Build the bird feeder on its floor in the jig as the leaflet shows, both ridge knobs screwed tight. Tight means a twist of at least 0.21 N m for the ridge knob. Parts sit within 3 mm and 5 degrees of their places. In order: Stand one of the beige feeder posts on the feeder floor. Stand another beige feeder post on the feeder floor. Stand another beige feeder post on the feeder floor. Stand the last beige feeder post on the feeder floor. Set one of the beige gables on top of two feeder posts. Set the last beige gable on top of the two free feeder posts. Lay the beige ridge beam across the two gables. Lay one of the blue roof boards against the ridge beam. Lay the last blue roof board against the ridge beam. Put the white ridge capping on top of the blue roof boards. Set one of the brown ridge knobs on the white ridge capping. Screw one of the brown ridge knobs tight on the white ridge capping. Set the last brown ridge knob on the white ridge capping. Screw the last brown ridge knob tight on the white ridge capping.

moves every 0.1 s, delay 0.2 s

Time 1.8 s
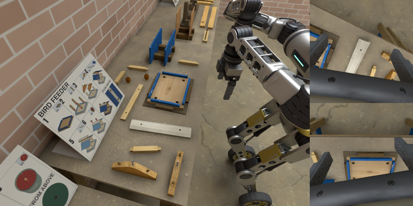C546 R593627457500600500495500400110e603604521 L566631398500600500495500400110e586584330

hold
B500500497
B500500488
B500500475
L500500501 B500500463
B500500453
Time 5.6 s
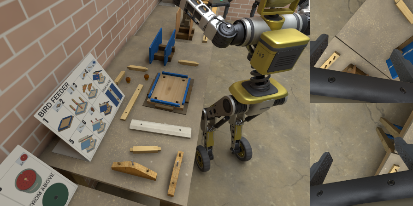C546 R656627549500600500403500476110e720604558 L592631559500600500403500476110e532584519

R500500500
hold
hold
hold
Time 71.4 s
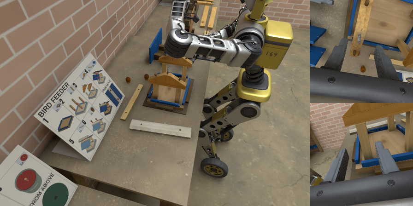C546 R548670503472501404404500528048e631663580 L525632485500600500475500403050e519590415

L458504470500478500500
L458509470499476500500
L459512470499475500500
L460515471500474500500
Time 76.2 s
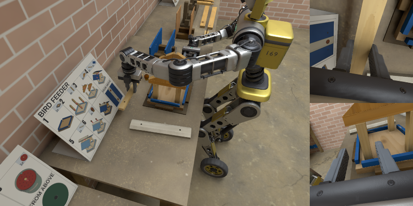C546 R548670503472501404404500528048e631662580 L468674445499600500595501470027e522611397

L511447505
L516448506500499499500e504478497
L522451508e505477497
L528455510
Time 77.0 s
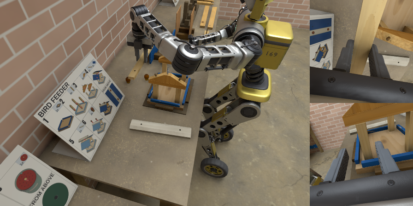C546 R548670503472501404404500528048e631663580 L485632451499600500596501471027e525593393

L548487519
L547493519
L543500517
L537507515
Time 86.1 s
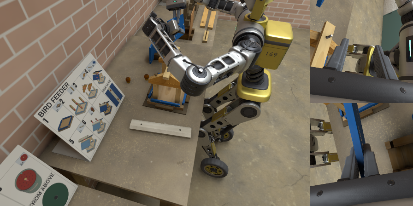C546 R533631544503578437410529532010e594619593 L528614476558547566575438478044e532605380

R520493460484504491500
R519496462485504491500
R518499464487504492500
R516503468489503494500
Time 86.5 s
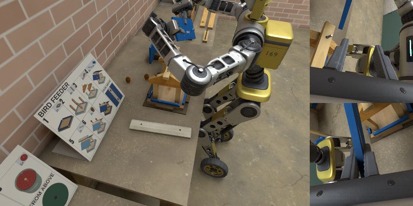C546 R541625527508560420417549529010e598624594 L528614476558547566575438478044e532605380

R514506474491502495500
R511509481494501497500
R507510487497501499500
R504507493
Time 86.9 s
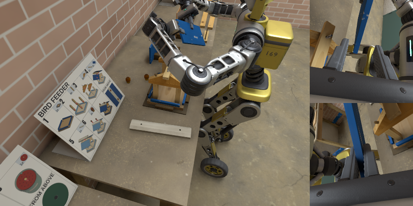C546 R549626513509545411424561523010e602631593 L528614476558547566575438478044e532605380

hold
hold
hold
L506504505
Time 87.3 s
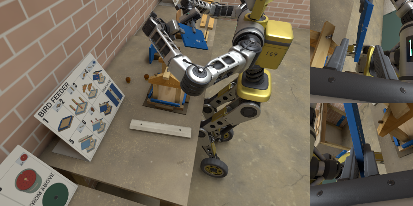C546 R551629509509542410425562522010e603633593 L528614476558547566575438478044e532605380

L511508511
L513510514500500499500
L512510514
L511509513
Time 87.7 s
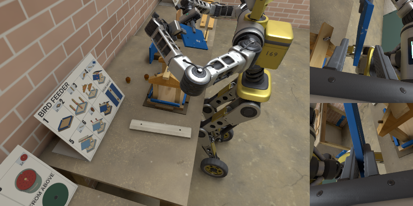C546 R551629509509543410425562522010e603633593 L531616479558547566575438478044e532605380

L510507511
L508506509e499498501
L506505506
L503502503
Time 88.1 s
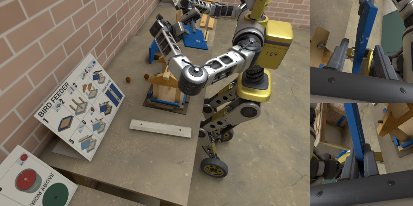C546 R551629509509543410425562522010e603633593 L535619484559547566575437478044e530607382

hold
hold
L500500500500500500460
L500500500500500500460
L500500500500500500460
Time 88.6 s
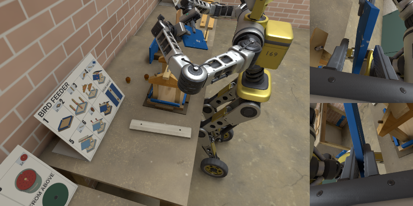C546 R551629509509543410425562522010e603633593 L537620486559547566575437478044e530606383

L500500500500500500489
hold
hold
R499500500500500500530
hold
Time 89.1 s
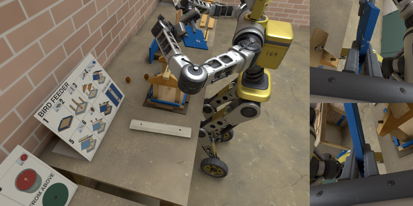C546 R551629509509542410425562522010e603633593 L537620486559547566575437478010e530606383

R500500500
hold
R500497506
R499493517
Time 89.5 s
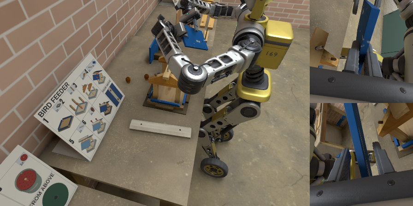C546 R550629509509542410425562522040e603633593 L537621486558547566575437479010e530606383

R496488528 L496500497501499498500
R494484535500501500500 L490502491500497494500
R482484530499502499500 L483504485499494489500
R464489519498504499500 L478506481498492485500
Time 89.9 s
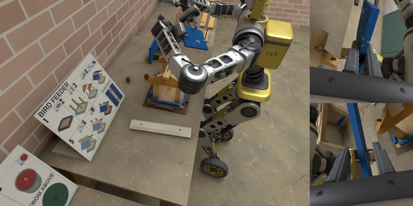C546 R550626516509542410425562522040e605631595 L536621485559547566574437479010e530606382

R453495508497505499500 L472508478497491481500
R453498501498505499500 L470508475496489478500
R459500497498504499500 L470507475495488476500
R465501496498503499500 L470507475495487476500
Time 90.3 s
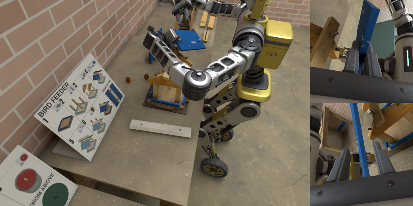C546 R536621526504539408427564524040e598628592 L527623477560536571560421489010e533609378

R475501498 L470508476496487476500
R489501499500502500500 L471509476496487476500
R498500499 L472509477496488475500
L471509477496488475500
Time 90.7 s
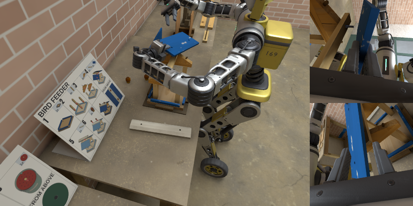C546 R521621525501537407429566525040e587627586 L513627466555520581528404504010e537612374

L470512475495488476500
L471514474495488477500e502500498
L475516475496488478500
L481519477497490480500
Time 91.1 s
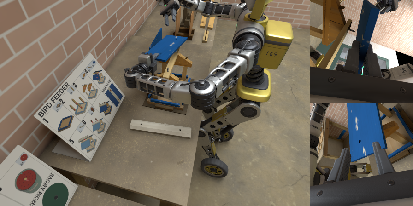C546 R520621525500537407429566526040e587627586 L500632455544507589489401513010e538615373

L490522482498492484500
L499522488498494488500
L505519493499496492500
L507515497
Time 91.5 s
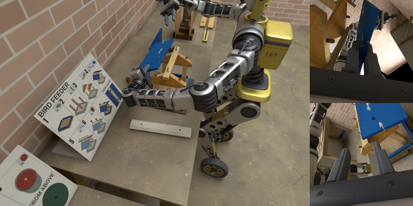C546 R520621525500537407429566526040e587627586 L491640445531501595458410514010e540616372

L506510499
hold
L501500500500500500500
hold
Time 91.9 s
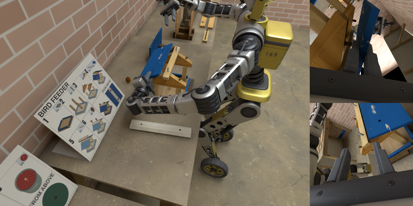C546 R521621525500537407429566526040e587627586 L494647443527500596452414514010e542618370

hold
L501502499
L501504499502500500500
L502505499
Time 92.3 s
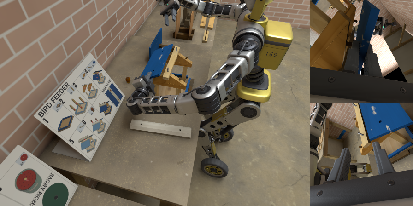C546 R521621525500537407429566526040e587627586 L494647443527501596452414514010e542618370

L503504500
L503504500
L503504499
L503506499
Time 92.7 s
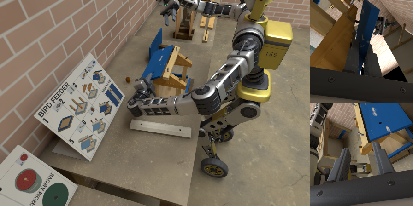C546 R521621525500537407429566526040e587627586 L495649442527500596452413513010e542618370

L504507499
L503505499
hold
hold
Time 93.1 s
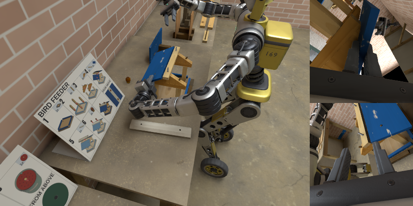C546 R521621525500537407429566526040e587627586 L496652442527500596452413514010e542619370

L500500500500500500524
hold
hold
hold
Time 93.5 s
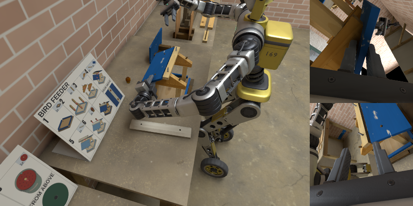C546 R521621525500537407429566526040e587627586 L496652442527500596452413513032e542619370

R498503506502499501500 L499500494
R495507516506498503500 L496501484
R491512525510496505500 L492498474
R488517533514495507500 L491493469
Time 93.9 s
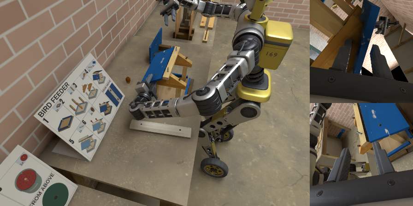C546 R520622526500538408429565527040e587627586 L496652441527500596452413513034e542619370

R488520537516494508500 L494482474497501498510
R488520536517493509500 L500466487493502494500
R488519536518493509500 L506455499489502491500
R488518536518494509500 L510454507487502490500
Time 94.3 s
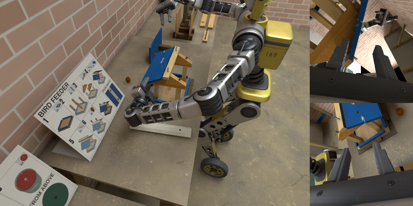C546 R515630542502558418420549533040e583621584 L493647429528502596450415517044e543618369

R488519535518494509500 L512455513486502489500
R487520535518493509500 L513456518485503488500
R487522535518493509500 L515459521484503488500
R486525534518494509500 L518462524484503487500
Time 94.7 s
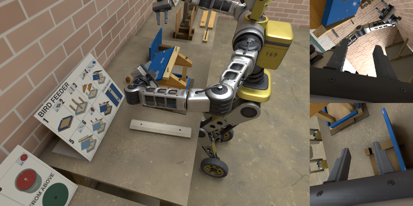C546 R510637555501575434412531535040e579614581 L497629431532515594440427532044e549611364

R486530528518494509500 L520465527484502487500e492488507
R487535519516494509500 L521467530484502487500e489485509
R490536509512496507500 L522470532484503487500e484487513
R494532499507498504500 L523475534484503487500e482487516
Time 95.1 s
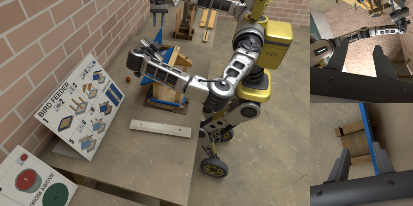C546 R504650571494591459405508530040e576611579 L506610444541532585429453552044e547607365

R497522495 L524480536485502487500
R499510496 L525485537486502488500
L525491536488502490500
L523497533490501492500
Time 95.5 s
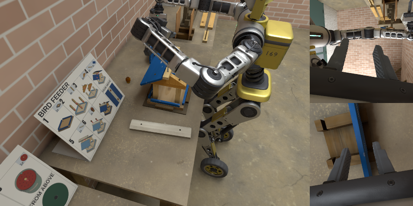C546 R502662571491594467404500527040e578617580 L516599459551543575424481563044e540601372

L519503528493501494500
L515509523496501496500
L509509515
L503505506
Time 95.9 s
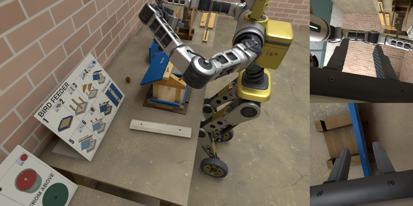C546 R502662570491594467404500527040e578617580 L526599473558547567425498566044e533596379

L501501501
hold
hold
R500509497
R499518494
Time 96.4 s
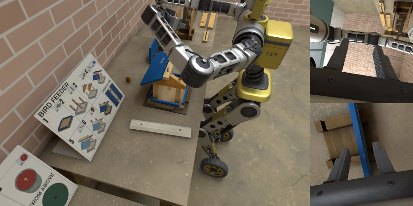C546 R501662570491594467404500527040e578617580 L527601476558546567425500566044e532597381

R499522493
R499519493
R500515495
R499511497
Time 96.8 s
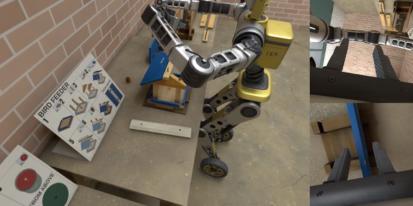C546 R501668568491594467404500528040e578620579 L527601476558546567425499566044e532597381

R500506498
R500502499
R500500500501501500500
R500500501500501500460
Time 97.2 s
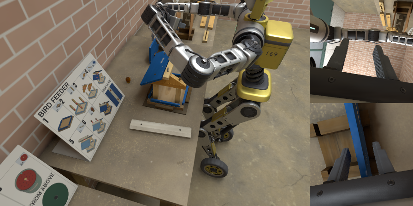C546 R501673567491594467404500527040e578623578 L527601476558546567425499566044e532597381

R500500501500500500500
hold
hold
R500499500
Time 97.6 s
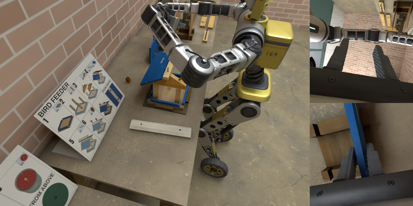C546 R501673567490594467404500528010e578623579 L527601476558546567425499566044e532597381

R500495500
R500489500
R500481500
R500476500
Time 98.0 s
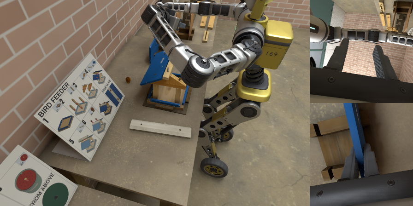C546 R501672567491594467404500528010e578622579 L527601476558546567425499566044e532597381

R500474500
R500477500
R500486500
R500495500
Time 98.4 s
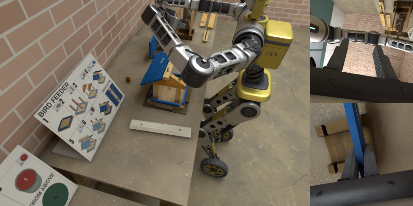C546 R501662567491594468404500528010e578618579 L527601476558546567425499566044e532597381

hold
hold
R508493490501492502500
R517486481502482504500
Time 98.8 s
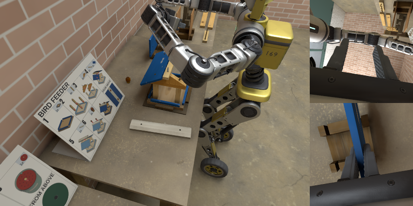C546 R501660567491594467404500528010e578616579 L527601476558546567425499566044e532597381

R523481475503474506500
R526478472503469507500
R527478472504466507500
R527479473504464507500
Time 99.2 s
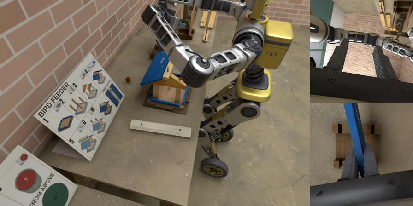C546 R509653558493595469400492498010e582616583 L527601476558546567425499566044e532597381

R526480473504463507500
R524480474504463508500
R523481474504464508500
R523481475504464507500e500485501
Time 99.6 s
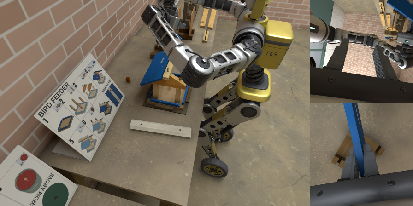C546 R520644546498596473418483445010e585614586 L527601476558546567425499566044e532597381

R523481475504464507500e500479500
R522481475504464508500e500478500 Le501497500
R522481475504464508500e499481498
R522480476504465508500e497483496
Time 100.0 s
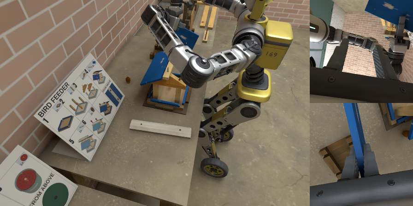C546 R530636535500598479462481410010e585608587 L527601476558546567425499566044e532597381

R522480475504465508500e498477495
R522480474504464508500e497477493
R523480473504465507500
R524479473504466507500
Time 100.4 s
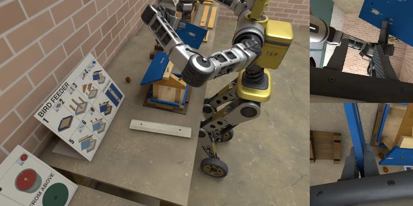C546 R540627524497599485517486403010e584599585 L527601476558546567425499566044e533596381

R522480474504470507500
R520483477503476505500
R516486481502481504500
R512489486501486503500
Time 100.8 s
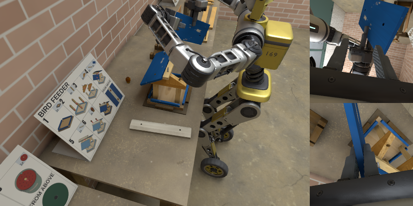C546 R550619512492599490562496422010e581592581 L527601476558546567425499566044e533596381

R507493492501493501500
R502498497500498500500
hold
hold
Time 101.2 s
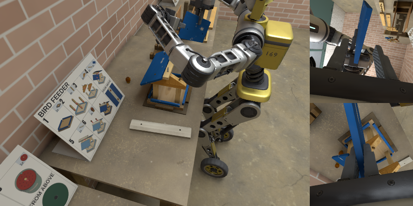C546 R555615507491599490575500434010e578589576 L527601476558546567425499566044e533596381

L505504506499500500500
L510509512
L513511515
L513511515
